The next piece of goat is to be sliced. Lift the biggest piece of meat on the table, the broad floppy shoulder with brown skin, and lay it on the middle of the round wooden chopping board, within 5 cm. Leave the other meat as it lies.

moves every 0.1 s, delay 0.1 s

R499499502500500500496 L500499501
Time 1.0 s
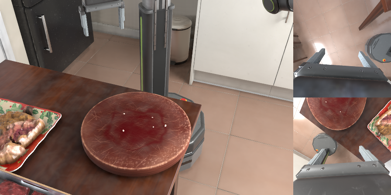C539 R464617484500600500409500459110e398554514 L642639473485595473430510571110e629617552

R496500498500501501500
R491503492499502502488
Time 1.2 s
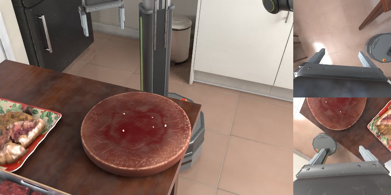C539 R464617483500600500409500459110e398554514 L642639473485595473430510571110e629617552

R483507484498503503500
R475511476497505505489
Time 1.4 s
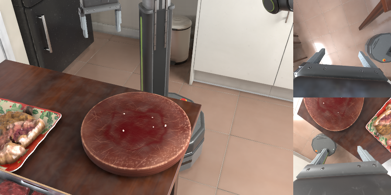C539 R462619480498600499408498461098e398556514 L642639473485595473430510571110e629617552

R470513470497507506500
R468514466498508506490 L501500502
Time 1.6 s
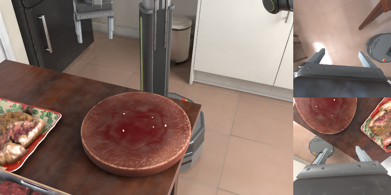C539 R456622474494600498407494465088e398558515 L642639473485595473430510571110e629617551

R467515464498509507500
R467516465498510507490
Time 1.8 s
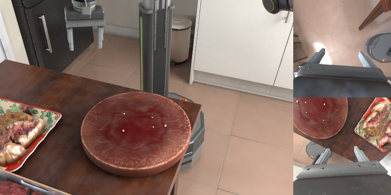C539 R449625466490599497405489471078e398566515 L642639473485595473430510571110e629617552

R467516465498512507500
R466515465499514508490
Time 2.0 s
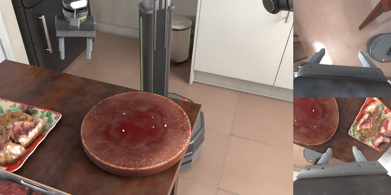C539 R441629458485599497403484479068e400575514 L642639473485595473430510571110e629617552

R467515466500514508500
R467515466501515508500 L500499501
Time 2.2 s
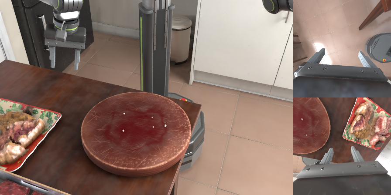C539 R434632450479598499403479490058e403583512 L642639473485595473430510571110e629617552

R467515466501516509500
R467515467501517510500
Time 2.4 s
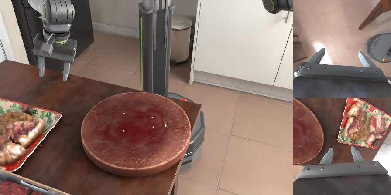C539 R426636442474596504404474501058e409591508 L642639473485595473430510571110e629617552

R469514470503518511500
R472511474505519512500
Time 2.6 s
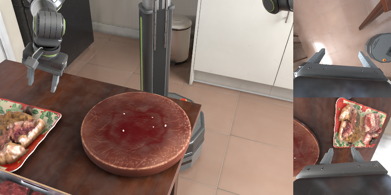C539 R419640435468594510407467513058e416596502 L642639473485595473430510571110e629617552

R474510476505517513500
R472510474502510514500
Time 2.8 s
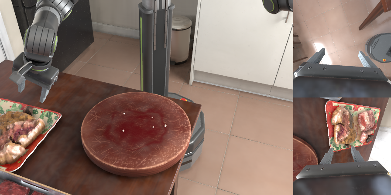C539 R413643429462590519412458524058e425599494 L642639473485595473430510571110e629617552

R473508474499502514500
R480505480497497512500
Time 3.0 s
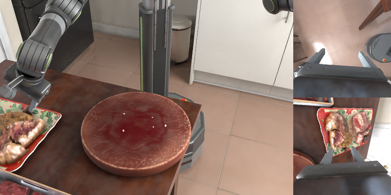C539 R406645423455586523419449528058e434597486 L642639473485595473430510571110e629617552

R488502487497495508500
R494500495
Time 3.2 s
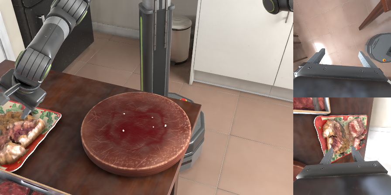C539 R402647419448583521422444527058e439596481 L642639473485595473430510571110e629617552

R499498499
hold
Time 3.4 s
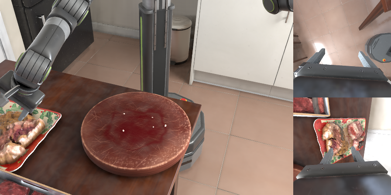C539 R401647418446582519422443526058e440595481 L642639473485595473430510571110e629617552

hold
hold
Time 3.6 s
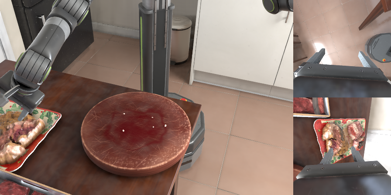C539 R401647418446582519422443526058e441595480 L642639473485595473430510571110e629617552

hold
R501498504
R501497505
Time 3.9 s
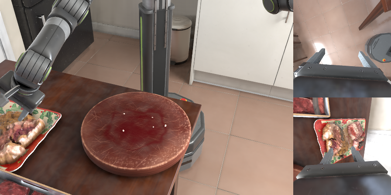C539 R401647418446582519422443526058e441595481 L642639473485595473430509571110e629617552

hold
hold
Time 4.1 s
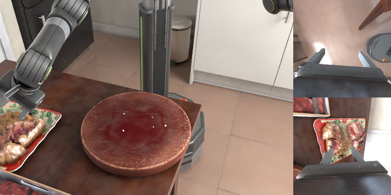C539 R402647418446582519422443526058e440596481 L642639473485595473430509571110e629617552

hold
R501500502 L501501502
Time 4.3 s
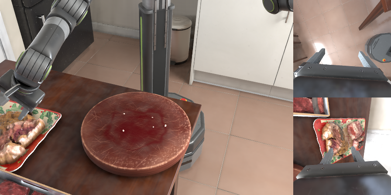C539 R401647418446582519422443526058e440596481 L642639473485595473430510571110e629617552

R501505502e504506497 L501506502e500506498
R501513502e504514497 L500514502e500514498
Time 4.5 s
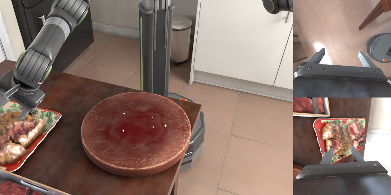C539 R402647418446582519422443526058e440596481 L642639473485595473430510571110e629617552

R501520502e505519497 L500521501e499519498
R501525501e507520496 L500526501e498521499
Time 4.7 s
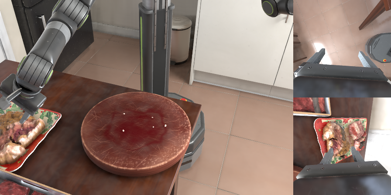C539 R402651418446582519422443526058e440599481 L642644473485595473430510571110e629620552

R501524502e506520496 L500525501e499521499
R501520502e504519497 L501521501e499519498
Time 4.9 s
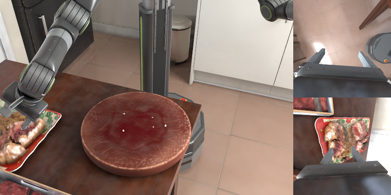C539 R402658418446582519422443526058e440604481 L642650473485595473430509571110e629625552

R500517503e503519497 L501519502e500518498
R500517503e503519497 L500518502e500519498
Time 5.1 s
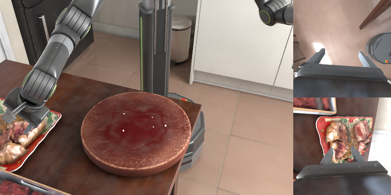C539 R402662418446582519422443526058e441609481 L642654473485595473430509571110e629630552

R500518502e503519497 L500519501e500519497
R501516502e503519497 L500517501e501518497
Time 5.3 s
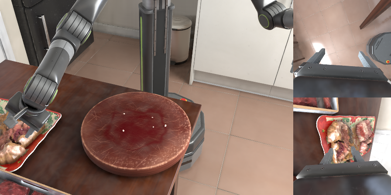C539 R402666418446582519422443526058e440613481 L642659473485595473430510571110e629634552

R501509502e501515498 L500510501e501514496
R500502502
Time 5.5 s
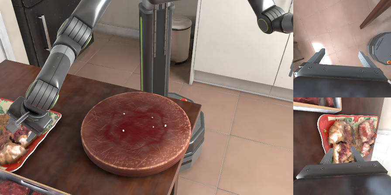C539 R402670418446582519422443526058e440618481 L642663473485595473430509571110e629639552

hold
L501500502
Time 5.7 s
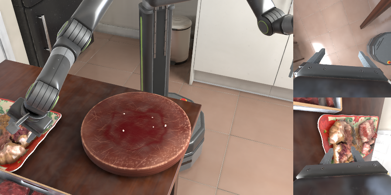C539 R401670418446582519422443526058e440620481 L642662473485595473430510571110e629641552

hold
hold
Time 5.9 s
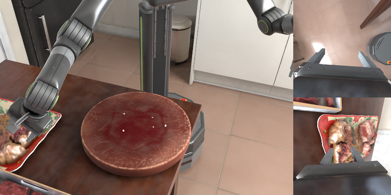C539 R401670418446582519422443526058e440619481 L642663473485595473430510571110e629640552

R499505502
R497512503
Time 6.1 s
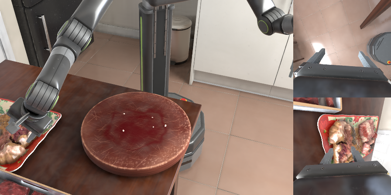C539 R401671418446582519422443526058e440619481 L642663473485595473430509571110e629640552

R495516503
R494517503
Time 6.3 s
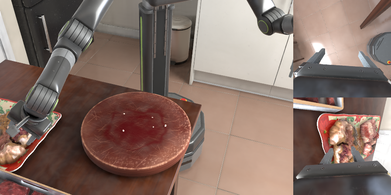C539 R400674419446582519422443526058e441620481 L642663473485595473430510571110e629640552

R494513504
R493509505
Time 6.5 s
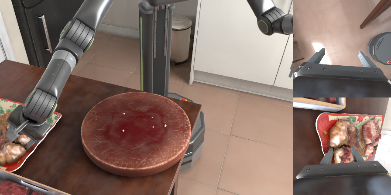C539 R399678419446582519422443526058e442619480 L642663473485595473430510571110e629641552

R492505506499500500500
R491504507
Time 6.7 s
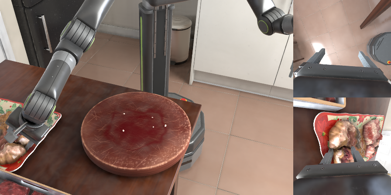C539 R397680419446582518422443526058e443619479 L642663473485595473430510571110e629640552

R493503505
R496502504500500501460
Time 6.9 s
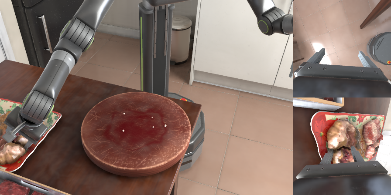C539 R396680420446582518422443527058e442619480 L642663473485595473430510571110e629641552

R497501504500500501460
R497501504500500501460 L499499501
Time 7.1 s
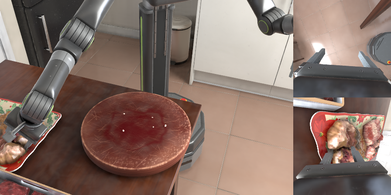C539 R396680420446582518422443527058e442619480 L642663473485595473430509571110e629641552

hold
R497499504501500501460
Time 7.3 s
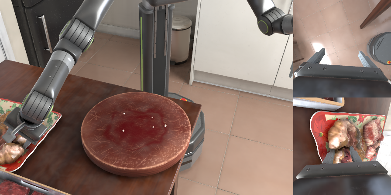C539 R396681420446582518422443527043e442619480 L642663473485595473430509571110e629641552

R498500505501500501490
R497501505500500501490
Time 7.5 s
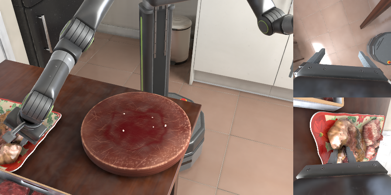C539 R396680419446582518422443526027e442619480 L642663473485595473430509571110e629641552

R497501504500500500490
R497501504501501500490
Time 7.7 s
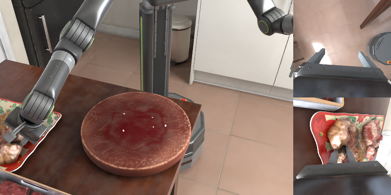C539 R396680420446582517422443527027e442619480 L642663473485595473430509571110e629641552

R497501504501500500490
R498501505500500500490
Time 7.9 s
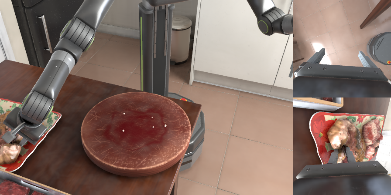C539 R396680419446582518422443527025e442618479 L642663473485595473430510571110e629641552

R497501505500500500490
R497497504500500500490
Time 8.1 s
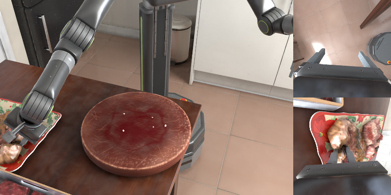C539 R396680420446582518422443527027e442619480 L642663473485595473430509571110e629641552

R498489504501500501490
R497484504499500497490
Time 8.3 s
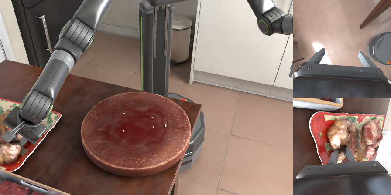C539 R396680420446582518422443527025e442619480 L642663473485595473430509571110e629641552

R497482504497499491490
R498481504496498487490
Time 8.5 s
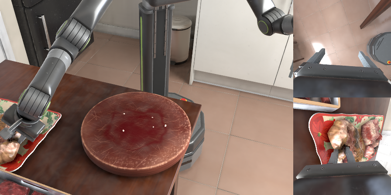C539 R395677420449585517420447527024e439619482 L642663473485595473430509571110e629641552

R499482503495497485490
R503483502495497485490 L501500502
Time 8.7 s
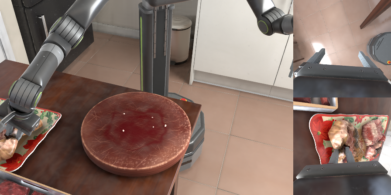C539 R395674420459590514414457528022e433618484 L642663473485595473430510571110e629641552

R507483500495497486490 L500500501
R514486497497496490490
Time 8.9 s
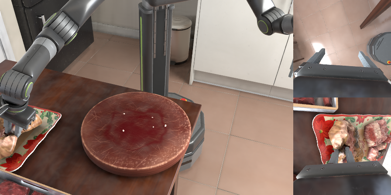C539 R395671420469595509409468527022e428616487 L642663473485595473430510571110e629641552

R521492494499495496500
R527495492499495499490
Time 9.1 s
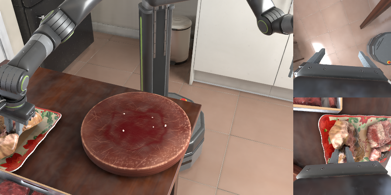C539 R398670419475597507407474525021e426614488 L642663473485595473430510571110e629641552

R527496493499496500490
R525496494500496500490
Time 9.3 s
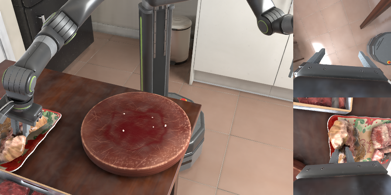C539 R404670417475597505406474522021e427616487 L642663473485595473430509571110e629641552

R525497494500496500500
R522499494500497501500 L501499502
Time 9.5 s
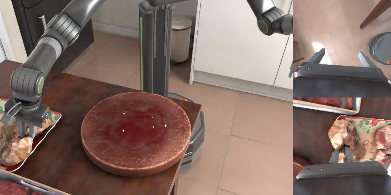C539 R410670415475597505405474519020e430617486 L642663473485595473430510571110e629641552

R517503496500498500500
R510505499500499500540
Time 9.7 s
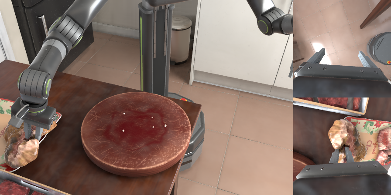C539 R414671413474597505405474517020e432618485 L642663473485595473430510571110e629641552

R505502501500500500540
R501500502500500500527
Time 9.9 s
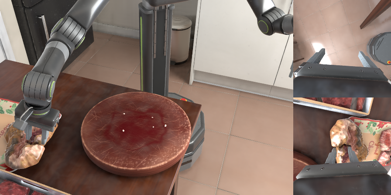C539 R416672413474597504405474516044e434619484 L642663473485595473430509571110e629641552

hold
hold
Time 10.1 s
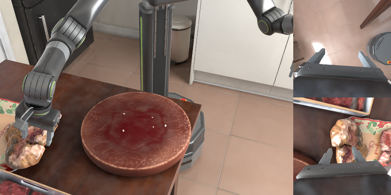C539 R416672413474597504405474516064e435619484 L642663473485595473430510571110e629641552

hold
R502499503500500502500
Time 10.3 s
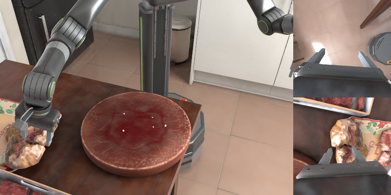C539 R416672413474597505405474516064e435619484 L642663473485595473430510571110e629641552

R503500505500499506500
R505501506501499510500
